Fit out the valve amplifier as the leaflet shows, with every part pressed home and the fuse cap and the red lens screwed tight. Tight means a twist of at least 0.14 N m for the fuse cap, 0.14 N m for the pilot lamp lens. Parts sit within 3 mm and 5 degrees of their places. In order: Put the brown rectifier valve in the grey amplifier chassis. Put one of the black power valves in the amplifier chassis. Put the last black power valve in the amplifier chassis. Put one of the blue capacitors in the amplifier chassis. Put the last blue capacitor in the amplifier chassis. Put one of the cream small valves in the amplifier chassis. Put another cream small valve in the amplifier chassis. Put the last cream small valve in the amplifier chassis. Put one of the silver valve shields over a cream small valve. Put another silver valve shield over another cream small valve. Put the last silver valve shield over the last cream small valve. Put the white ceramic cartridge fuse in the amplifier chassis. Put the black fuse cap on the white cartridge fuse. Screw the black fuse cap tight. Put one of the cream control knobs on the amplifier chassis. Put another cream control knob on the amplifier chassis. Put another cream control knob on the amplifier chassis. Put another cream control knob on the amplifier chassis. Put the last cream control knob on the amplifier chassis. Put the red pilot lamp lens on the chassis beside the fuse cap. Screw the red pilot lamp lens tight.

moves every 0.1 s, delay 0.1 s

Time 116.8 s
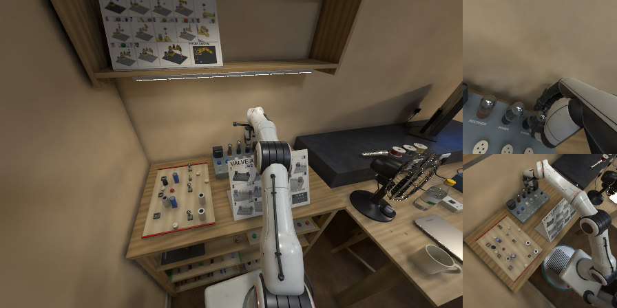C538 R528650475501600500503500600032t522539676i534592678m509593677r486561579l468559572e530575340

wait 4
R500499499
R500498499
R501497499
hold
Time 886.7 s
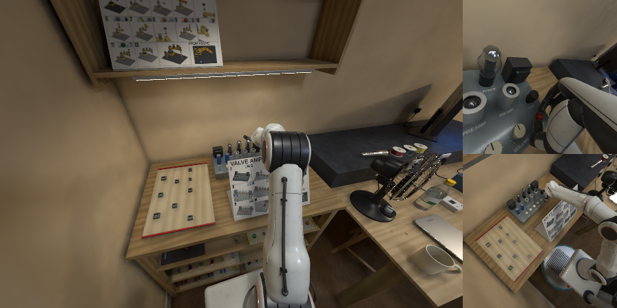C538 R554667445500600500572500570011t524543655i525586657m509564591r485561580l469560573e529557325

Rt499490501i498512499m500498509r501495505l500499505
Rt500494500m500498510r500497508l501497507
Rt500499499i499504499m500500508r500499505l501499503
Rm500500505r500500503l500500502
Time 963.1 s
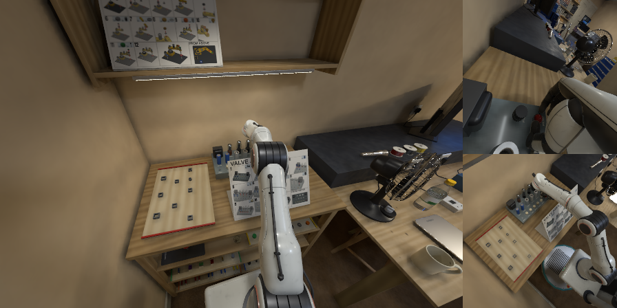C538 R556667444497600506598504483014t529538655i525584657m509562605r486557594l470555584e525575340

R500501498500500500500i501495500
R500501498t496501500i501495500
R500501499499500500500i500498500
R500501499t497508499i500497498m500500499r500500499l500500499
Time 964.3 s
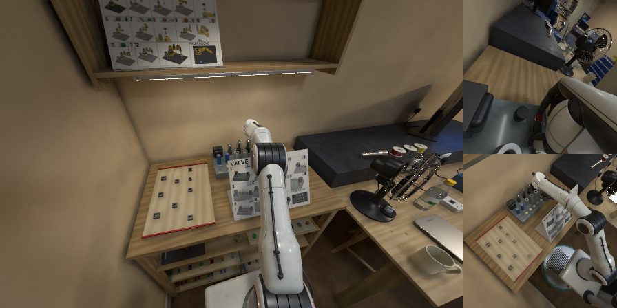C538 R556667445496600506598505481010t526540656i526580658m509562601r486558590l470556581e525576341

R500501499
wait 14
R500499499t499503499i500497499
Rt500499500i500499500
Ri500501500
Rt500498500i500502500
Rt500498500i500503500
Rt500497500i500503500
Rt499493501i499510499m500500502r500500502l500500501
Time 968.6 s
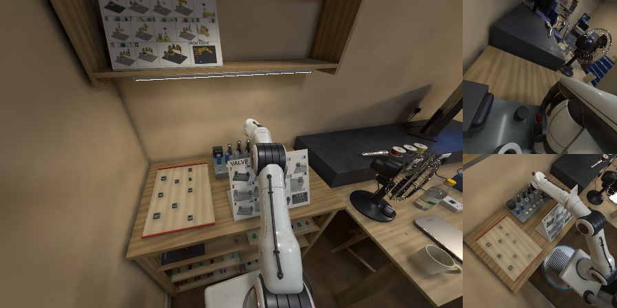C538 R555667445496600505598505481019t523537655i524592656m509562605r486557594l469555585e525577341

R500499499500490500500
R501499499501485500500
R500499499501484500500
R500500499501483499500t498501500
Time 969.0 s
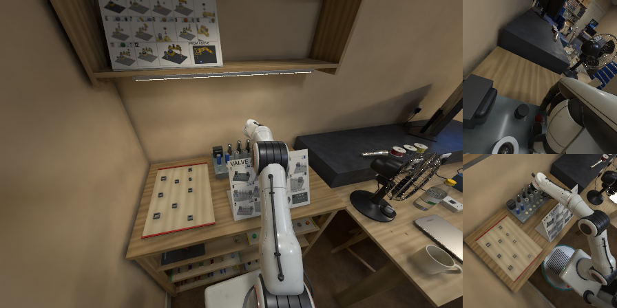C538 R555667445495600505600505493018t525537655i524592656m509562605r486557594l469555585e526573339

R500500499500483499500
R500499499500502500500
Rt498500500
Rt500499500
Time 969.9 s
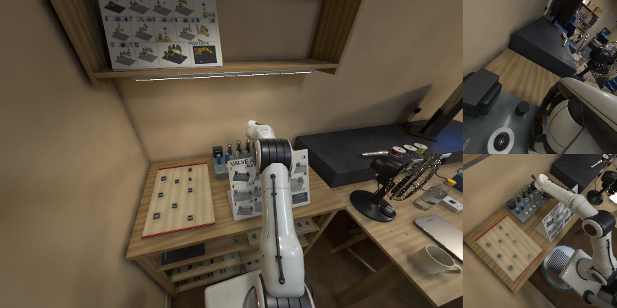C538 R555666445495600504600505504019t523537654i524592656m509562605r486557594l469555585e526570337

R499500499500504500500t497489510
R498502499500504500500t498491506
R498502499500504499500t497491504
R497502498500504499500t498491502
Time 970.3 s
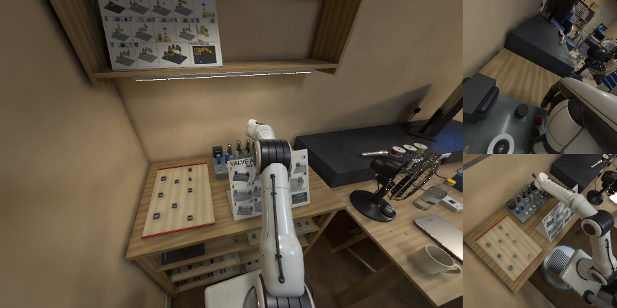C538 R556666445494600505600506498031t522530665i523601657m509562605r486557594l469555585e526571338

R497502498500504499500t498491501
R497502498500504499500t497491500
R496502499500504499500t494491500
Rt494492500
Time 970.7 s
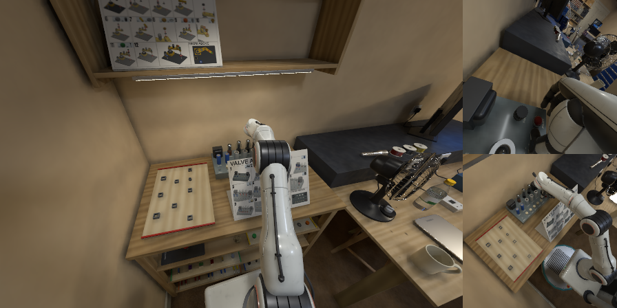C538 R556666445494600506599506492032t520528666i523601657m509562605r486557594l469555585e526572339

Rt495492500
hold
Rt496492499
R500499499500500500500t495492499
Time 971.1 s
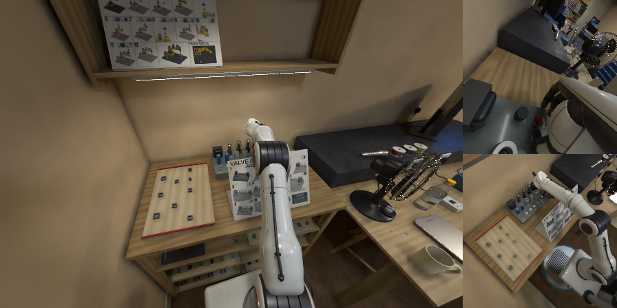C538 R556666445494600506599507490032t518529665i523601657m509562605r486557594l469555585e526573339

Rt495493499
Rt496494499
Rt497497499
R498500498t497498498
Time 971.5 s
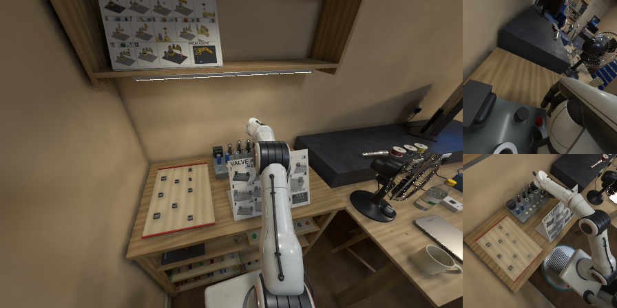C538 R556666446493600506599507489035t515525663i523601657m509562605r486557594l469555585e526574339

Rt498499498
hold
Rt499497500
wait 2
Rt499496501
Rt501496500
Rt499496500
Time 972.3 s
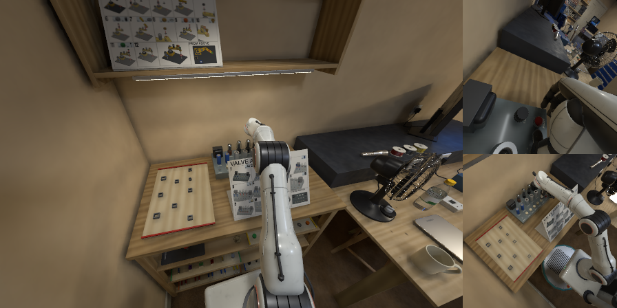C538 R556666446494600506599507490035t515525661i523601657m509562605r486557594l469555585e526574339

Rt501496500
Rt499496501
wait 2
Rt499495500
R498499499t500495500
Rt499495500
Rt500494501
Rt500493501
Rt500493501
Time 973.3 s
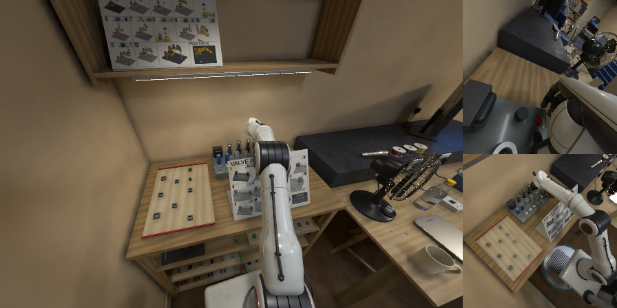C538 R556665446493600506599507490038t516522661i523601657m509562605r486557594l469555585e526574339

Rt500495500
R498500498500499499500t501492501
R498500498500493499500t501496500
R498500498500487499500t501492501
R497500498500484500500
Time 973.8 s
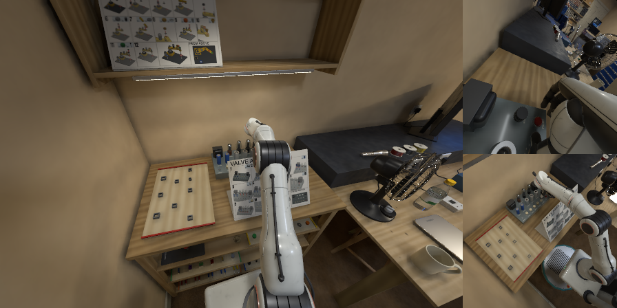C538 R556665446493600505600507494041t519520661i523601657m509562605r486557594l469555585e526572338

R497500497500483500500t498497500
R500499499500502500500t496498500
hold
hold
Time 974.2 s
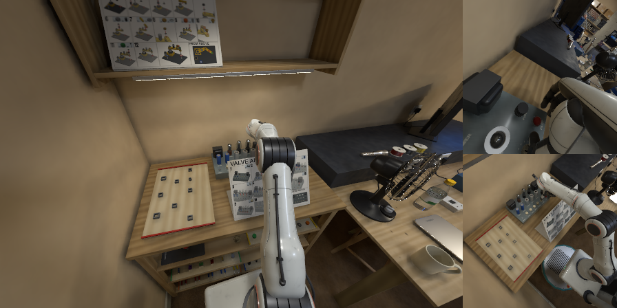C538 R556665446492600504599508507042t520518661i523601657m509562605r486557594l469555585e527569336

Rt500495501
Rt500498500
Rt500497502i498504506
R499500499500501499500t503491510i498509516
R499500499500503499500t503483512i499508518
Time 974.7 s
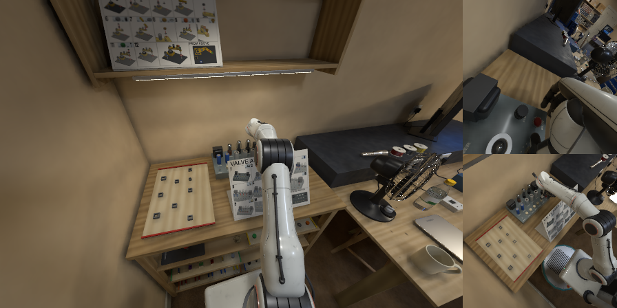C538 R556665446492600504600508503044t519518662i522604662m509562605r486557594l469555585e527570337

R498502498500504499500t499487509
R496504499500505499500t497488504i500503505
R495504499500505499500t504488501
R495504498500504499500t506488500
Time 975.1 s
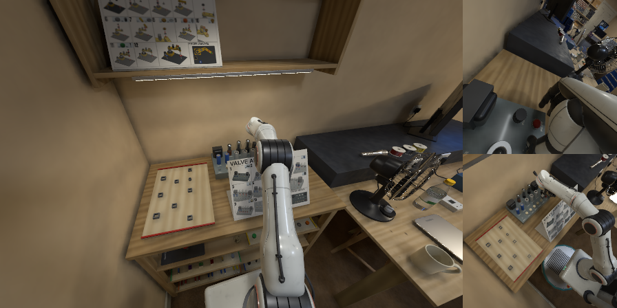C538 R557664446492600505600508497051t519515674i521613678m509562605r486557594l469555585e527571338

R496503498500504498500t506487499
R498500498500504498500t502492499
R499499498500503499500t502497499
R500499499500502500500t500501500
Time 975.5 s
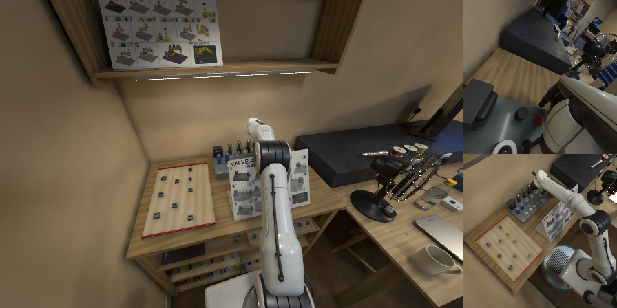C538 R557665445493600506599507491064t527503674i521614678m509562605r486557594l469555585e528573338

Rt495509502
Rt494513502
Rt494514502
R500499499t496511501
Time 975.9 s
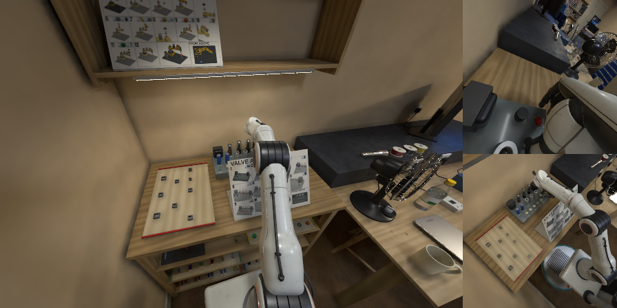C538 R556665446493600506599508490058t525509675i521614678m509562605r486557594l469555585e526573339

Rt496508501
Rt497506501
hold
hold
Rt499503500
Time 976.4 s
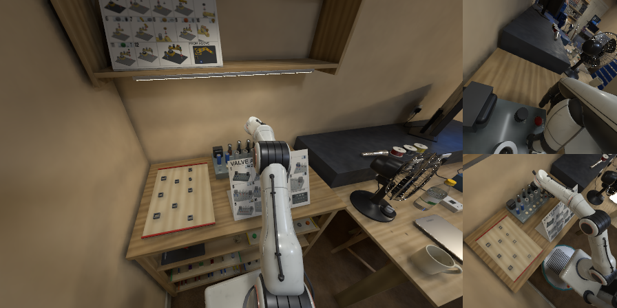C538 R556664446493600506599508489048t520518677i521614678m509562605r486557594l469555585e526573339

hold
Rt500502500
hold
Rt500501500
hold
Rt501501500
Rt501500500
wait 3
Rt501500499
R500500499
hold
Rt501500500
hold
Rt501499501
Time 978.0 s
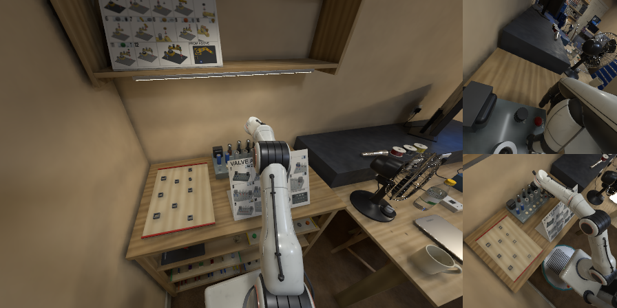C538 R557664445493600506599508490050t521517676i521614678m509562605r486557594l469555585e528573338

R500500499500499500500
R500500499500493500500t502499501
R500500499500487500500
R500500498500484500500
R500500497500483499500t497499500
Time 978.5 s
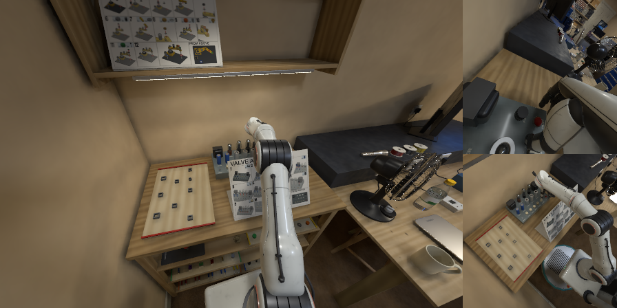C538 R556664446492600505600508497050t523517677i521614678m509562605r486557594l469555585e527571337

R500499499500502500500
Rt491498499
R498500500t494497499
Rt496497499
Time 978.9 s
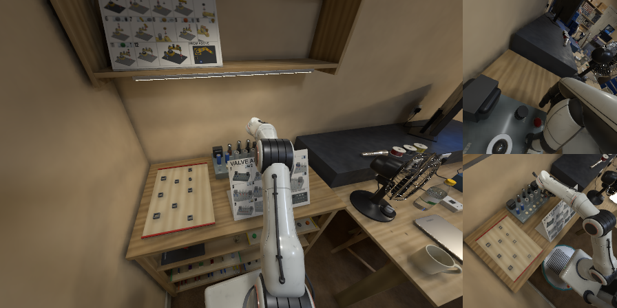C538 R558664445491600504600508503049t522518677i521614678m509562605r486557594l469555585e529570336

hold
R499500498500500500500t496495500
R499500498500507500500
R498499498500515500500
R498499499500518500500t498495500
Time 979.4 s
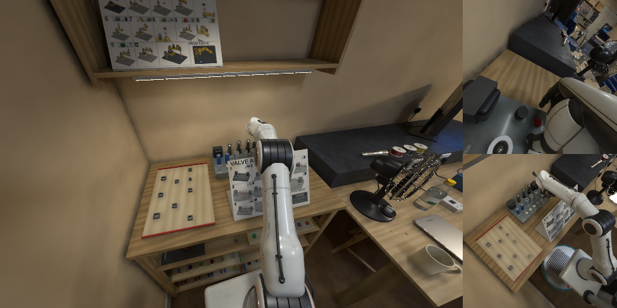C538 R556664446492600505600508499049t520518676i521614678m509562605r486557594l469555585e527571338

R498500499500519500500t500495500
R500500499500519500500t501500500
R500500499500518500500t503504500
R500500498500512500500t502506500
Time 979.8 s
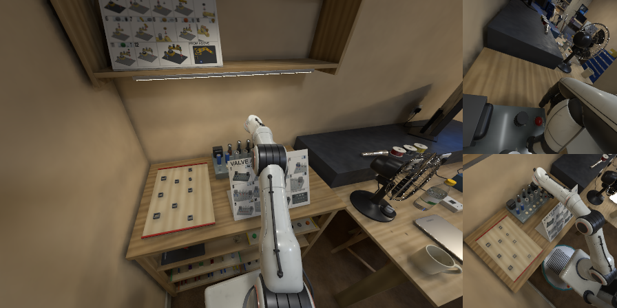C538 R556664446493600507596508475053t518513676i521614678m509562605r486557594l469555585e526580343

Rt502504500
Rt501502500
hold
Rt501501500
Rt501504495i499500500
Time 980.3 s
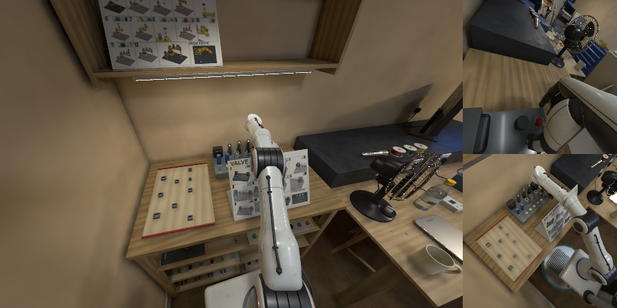C538 R556664446495600508592508462048t521519676i522615678m509562605r486557594l469555585e526584346

Rt500505494
Rt500503496
Rt499499501
Rt500497504
R500499500t500499501
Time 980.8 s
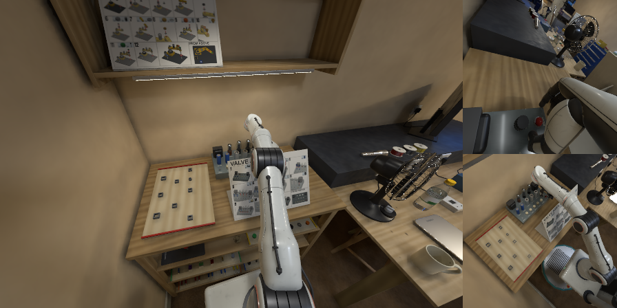C538 R556664446495600508592508462044t522523671i521615678m509562605r486557594l469555585e526584346

Rt500502498
R500500499t499504493
R500499499500500500500t500503494i501500500
Rt500500499
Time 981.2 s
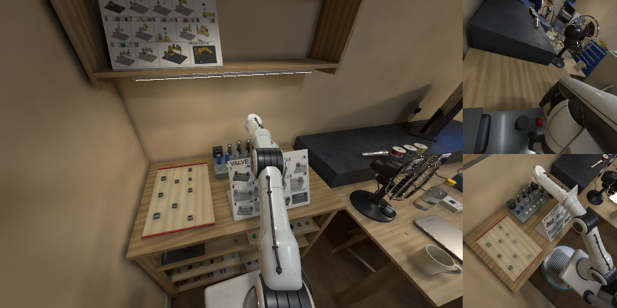C538 R556664446494600508592508462044t522523672i521616678m509562605r486557594l469555585e526584346

Rt500498503
Rt501503496
Rt501506488
hold
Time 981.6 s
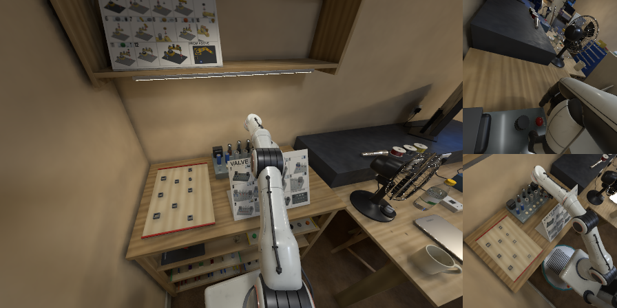C538 R556664446495600507592508462043t522525669i522616678m509562605r486557594l469555585e526585346

Rt501504490
Rt501505495
Rt501505497
hold
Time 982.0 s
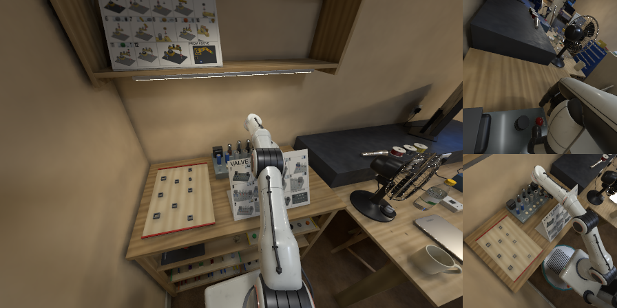C538 R556664446494600508592508462036t523531656i522616678m509562605r486557594l469555585e526585346

Rt499500500
Rt500499500
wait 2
Rt499499504i500494500m500500499r500500499l501500499
Rt499506502i501483498m500500496r500501496l501501497
Rt500514499i502472496m500499495r500500496l501501496
Rt501514496m500500495r500500496l501501496
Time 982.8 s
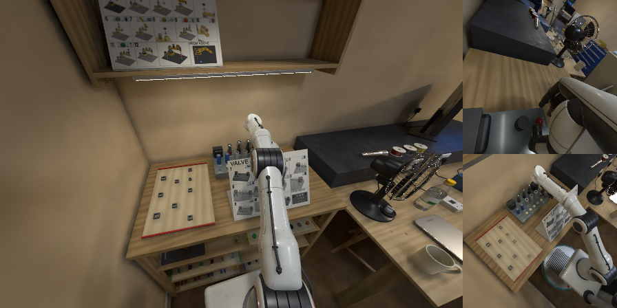C538 R556664446495600508592508462033t523534657i522614678m509562605r486557593l470555584e526585346

Rt501507496i501483498m500500495r500500496l501501496
R496501499t501502497i501485497m500500496r500500496
R497501499t502512494i502481490m500500496r500501496l500500497
Rt502513495i504479472m500500496r500501496l500500497
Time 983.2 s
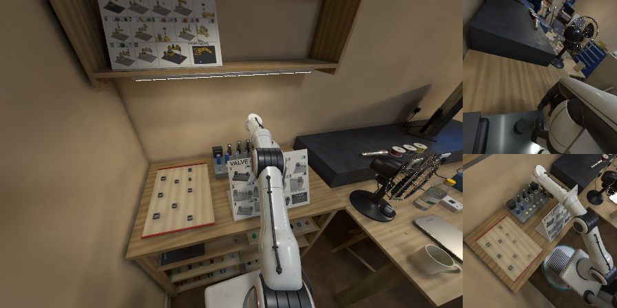C538 R557663446495600508592507462013t524548653i523602677m509562597r486557587l471557578e526585346

R497501499500500501500i504479473m500500496r499501496l500501497
R496498498i503484480m500501496r499501497l500501497
R502498498500500499500t501514498i501491496m500501497r499501497l500501498
Rt498486507i498506507m500500510r500499508l500498507
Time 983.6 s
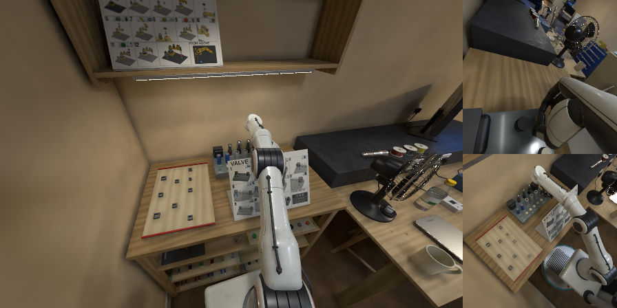C538 R558664445495600507592508462000t526561648i527580650m509562592r486558582l470558575e528584345

Rt499490507i499503506m500499514r500499512l501497511
Rt499495505i499500504r500499511
Rl500500504
Rt500505500i501495500
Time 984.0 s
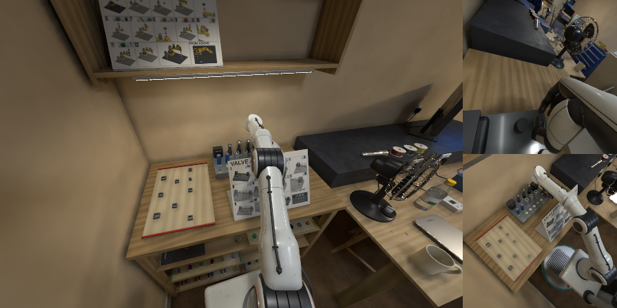C538 R558664446495600507592507462000t525553655i525583657m509561604r486557593l470555584e527584346

Rt500504500i501494500
R500500499i501494500
R500501499t500499499i500497499
Rt501508496i501492495m500500498r500500498l501500498
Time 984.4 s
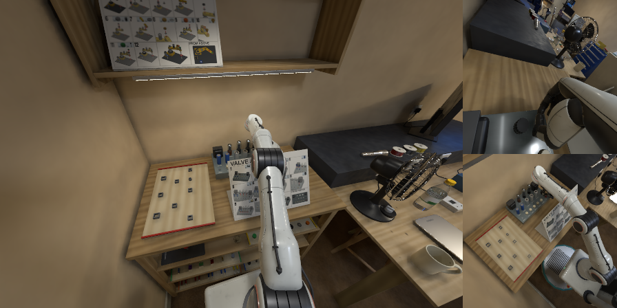C538 R558664446495600507592507462000t525559655i526577658m509562605r486557594l470555585e527585346

Rt502515492i503485491m500499495r500500496l501500496
R500501499t503519490i504482489r500500496l501501496
Rm500500495r500500496l501501496
Rm500500495r500500496l501501496
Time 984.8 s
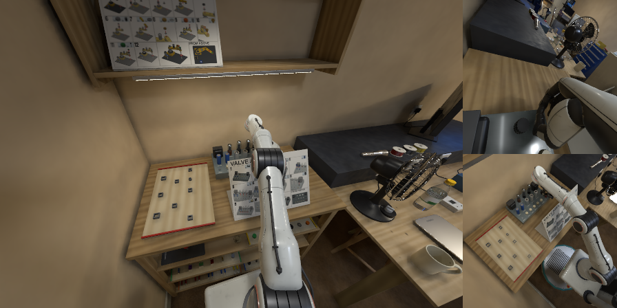C538 R558665446495600507592507462000t525561653i528575656m509561601r486557590l470556581e527585346

Rr500501496
Rm500500496r500501496l500500497
R499501499m500500496r500501496l500500497
Rm500500496r500501496l500501497
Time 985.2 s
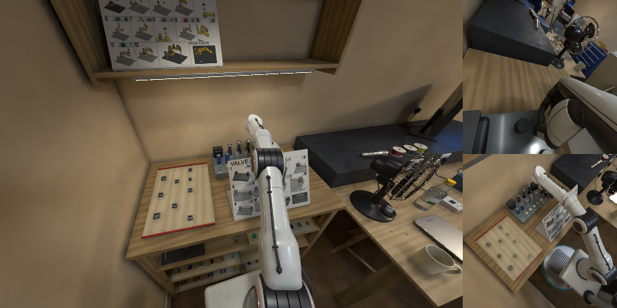C538 R558665446495600507592507462000t525561653i527575656m509561595r486557586l471557577e527585346

Rm500501496r500501496l500501497
Rt503517491l500501498
Rm500502498r499502498l500501498
Rm500502499l499502499
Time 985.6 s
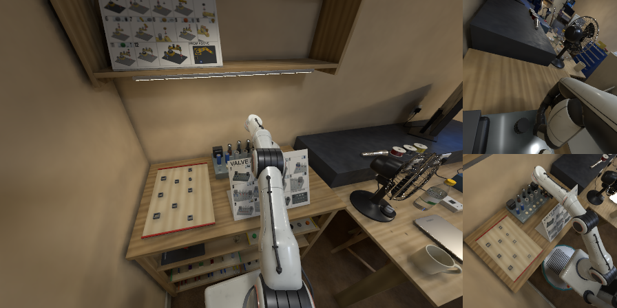C538 R558665446495600507592507462000t524561653i527575656m510562590r486558581l470558573e527585346

Rr499502499
R500500498r500502499
Rl501500500
R500501499
hold
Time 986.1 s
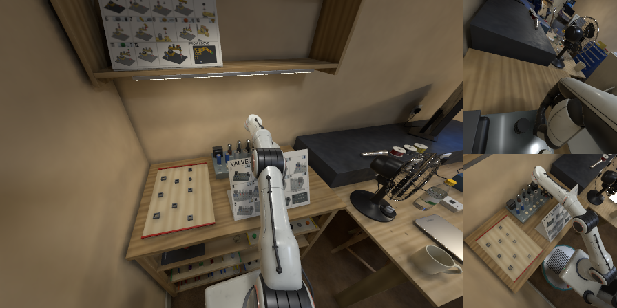C538 R558665446495600507592507462000t524561653i527575656m510564589r486561579l469560572e527585346

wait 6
R499500498
hold
R499501499
hold
hold
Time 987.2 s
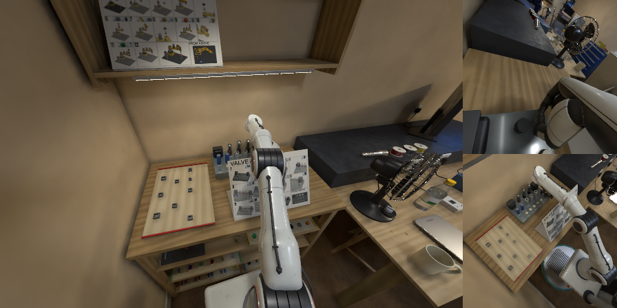C538 R558665446495600507592507462000t524561653i527575656m510564589r486561579l469560572e527585346

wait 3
R500500499
hold
hold
R500499499t503514492i503486491m500500501r500500501l501499501
Rt501501498i501498496m499499506r500498505l500500503
Rt500485503i498513500m500496509r500495508l502496507
Rt499478503i497517501m499498513r500497512l501497510
Rt499480503i497517502
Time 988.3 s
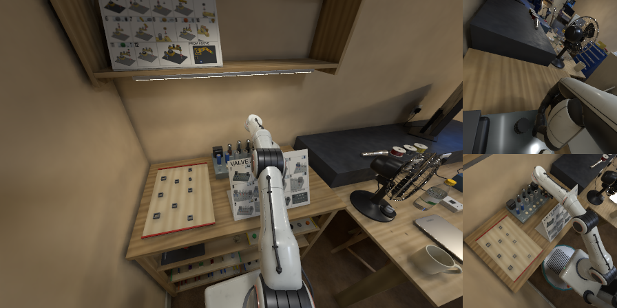C538 R559665445495600507592507462000t525555653i526582655m509561597r486557586l470557577e528585345

Rt499485501m500501506l500499505
Rt500492500m500501503r500500502
Rt500499499
hold
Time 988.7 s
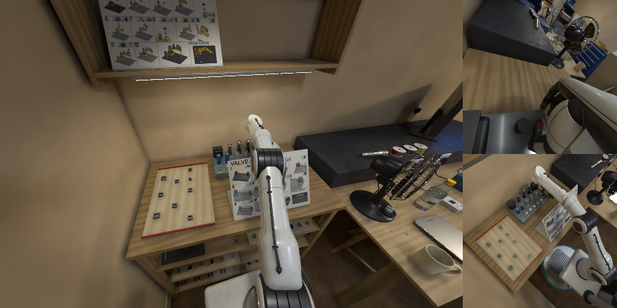C538 R559665445495600507592507462021t524536655i524595657m509561605r486557593l470555584e528585345

Rt500503500
hold
Rt500501500
hold
hold
Ri500499500
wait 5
R499499499
R497499498499499499500
R495499497497498498500
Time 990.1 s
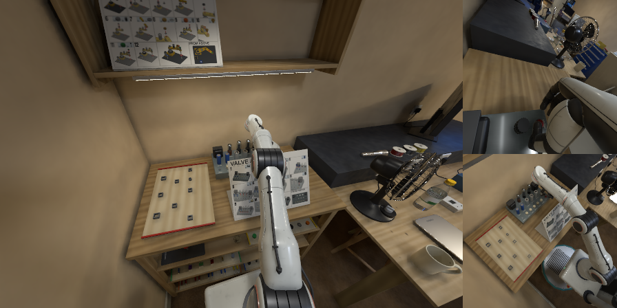C538 R558665446495600507592507462018t524539655i524595657m509562605r486557594l470555584e527585346

R495499497497498498500
R495500497497498499500
R495500497497498498500
R495500497498498498500
